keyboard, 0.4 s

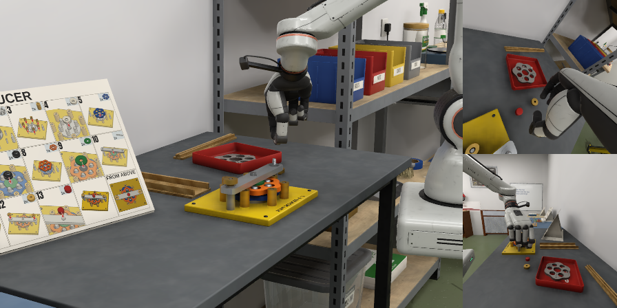R 110 410 1788, 0 100 -2, -7 2 100, 21, tips 24 37 155, 24 96 157, 9 62 105, -14 57 93, -30 56 84. Base. Camera 501, 0 24 97, 100 0 0

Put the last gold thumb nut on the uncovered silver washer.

> d15 f39 w44 e5
